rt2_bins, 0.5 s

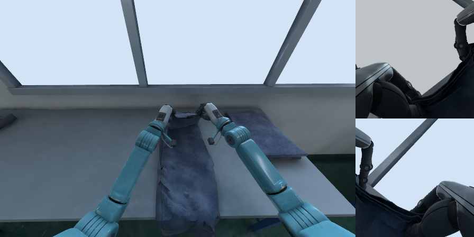R 647 -109 186, 71 40 -57, 54 21 82, 0, tips 12 36 126, 22 50 126, 5 51 126. L 639 24 183, 77 -29 -57, -56 14 -82, 0, tips 13 -39 124, 22 -51 126, 3 -48 124. Base. Head 0 40. Camera 161 0 551, 77 0 -64, 0 -100 0

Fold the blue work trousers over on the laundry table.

0 103 126 87 127 131 132 255 128 128 128 128 128 128 128 128 128 102 125 87 128 131 131 255 128 128 128 128 128 128 128 128 128 128 128 128 128 128
